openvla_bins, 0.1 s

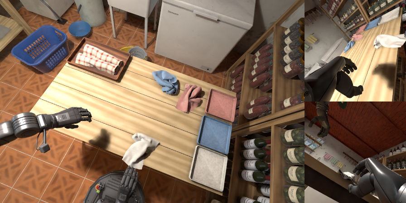R -119 359 764, 27 -74 62, 17 -59 -79, 38, tips 15 20 124, 21 73 125, 4 74 126, -12 74 122, -27 76 109. L -339 104 709, 5 30 95, -88 47 -10, 52, tips 15 -13 124, 21 -80 125, 4 -81 125, -13 -81 122, -28 -83 109. Base. Camera 858, 9 -38 -92

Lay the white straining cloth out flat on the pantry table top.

134 133 126 129 124 117 100 128 128 128 128 128 128 128 128 128 128 128 128 128 128 128 128 128 128 128 128 128 138 128 128 128 128 128 128 128 128 128 128 128 128 128 128 128 128 128 128
